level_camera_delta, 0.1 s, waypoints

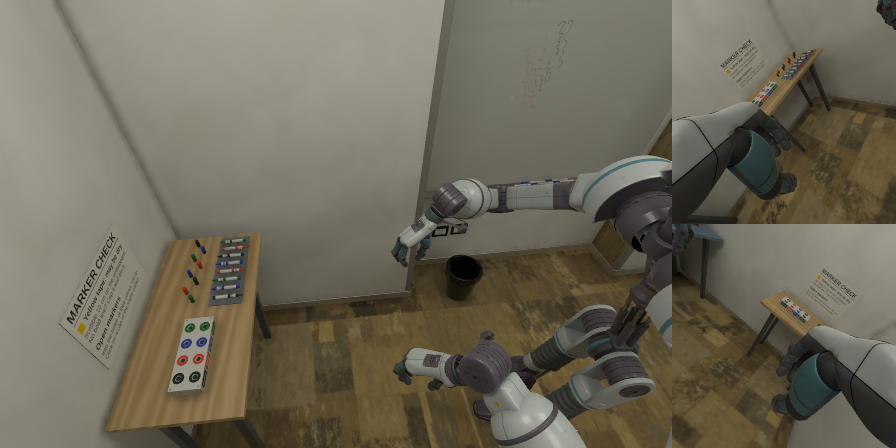R 214 970 828, 0 100 0, -97 0 -26, 31, tips 22 33 154, 34 83 155, 9 84 154. L 176 970 406, -1 100 -1, 91 0 -42, 40, tips 21 -28 153, 34 -88 154, 9 -88 154. Base. Camera 2056, -3 69 72, 100 5 0

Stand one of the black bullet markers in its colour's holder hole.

R499499500501500500501t500499500i500501500m500501500 L500500500500500500501t500500500i500501500m500501500 B631479518
